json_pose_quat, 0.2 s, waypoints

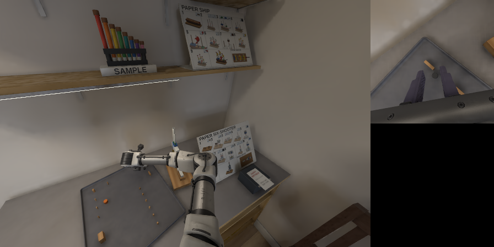R 800 271 57, 57 1 -82, 3 -100 0, 30. Base. Head 0 31. Camera 260 0 692, 85 0 -52, 0 -100 0
{"arm": {"position": [0.800, 0.271, 0.057], "rotation": [0.002, -0.954, -0.015, -0.300], "gripper": 0.030}, "base": [0.000, 0.000, 0.000], "head": [-0.002, 0.548]}

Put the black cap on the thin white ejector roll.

{"arm": {"position": [0.799, 0.269, 0.040], "rotation": [0.006, -0.954, -0.014, -0.300], "gripper": 0.022}, "head": [0.001, 0.546]}
